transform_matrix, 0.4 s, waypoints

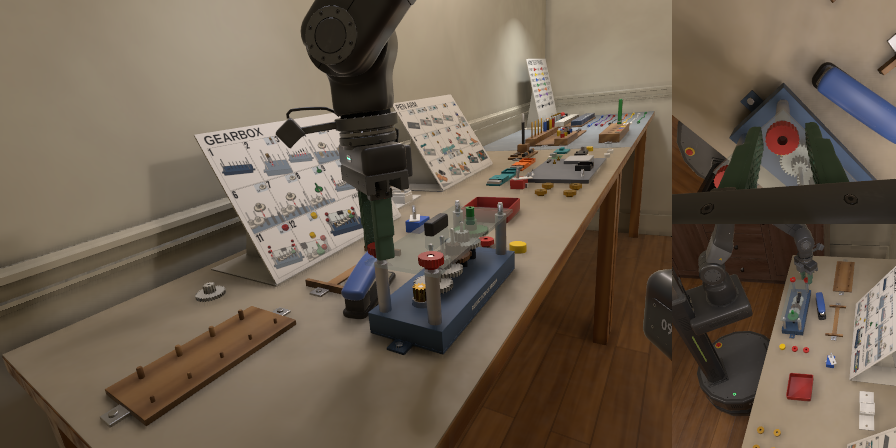R 460 -140 119, 0 0 -100, 33 -94 0, 36. Base. Camera 437 336 287, 14 -95 -28, -99 -11 -12
matrix: 0.944 0.331 0.001 0.460 0.331 -0.944 0.001 -0.140 0.002 0.000 -1.000 0.119; gripper: 0.036
base: 0.000 0.000 0.000

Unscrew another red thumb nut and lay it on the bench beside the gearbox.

matrix: 0.969 0.247 -0.001 0.460 0.247 -0.969 0.000 -0.140 -0.001 -0.001 -1.000 0.119; gripper: 0.016
